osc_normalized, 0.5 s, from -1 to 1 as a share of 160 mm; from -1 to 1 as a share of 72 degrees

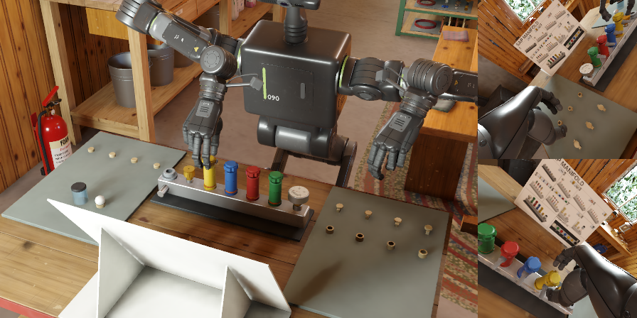R 510 -59 138, 0 0 -100, 100 3 0, 45, tips 15 17 124, 24 76 125, 7 77 126, -10 40 66, -22 39 59. L 439 336 163, 0 0 -100, -93 38 0, 29, tips 15 -25 124, 23 -68 125, 6 -69 125, -10 -40 66, -22 -39 60. Base. Camera 1540 442 896, -77 -32 -56, -38 92 0

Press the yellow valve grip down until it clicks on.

[0.045, -0.001, 0.093, 0.000, 0.000, 0.000, 0.06, 0.000, 0.000, 0.000, 0.000, 0.000, 0.000, 0.000, 0.000, 0.000, 0.000, 0.000, 0.000, 0.000, 0.000, 0.000, 0.000, 0.000, 0.000, 0.000, 0.000, 0.000, 0.41, 0.000, 0.000, 0.000, 0.000, 0.000, 0.000, 0.000, 0.000, 0.000, 0.000, 0.000, 0.000, 0.000, 0.000, 0.000, 0.000, 0.000, 0.000]
